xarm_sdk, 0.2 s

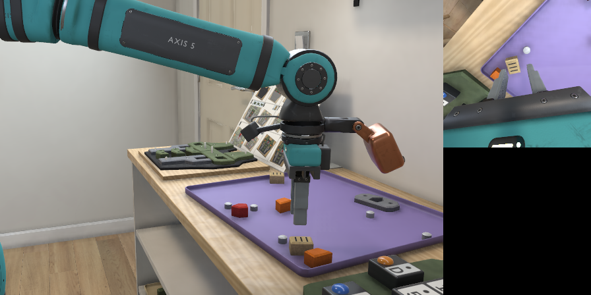R 600 -41 71, 0 1 -100, 19 98 1, 38. Base. Camera 372 -739 333, 14 97 -21, 99 -14 0
arm.set_servo_cartesian([600.3, -41.3, 70.8, 179.3, -0.3, 169.0])
arm.set_gripper_position(297)
base.move(0.0, 0.0, 0.0)

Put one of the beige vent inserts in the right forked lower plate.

arm.set_servo_cartesian([604.0, -50.9, 51.6, 179.9, -0.1, 169.0])
base.move(0.1, 0.2, 0.0)
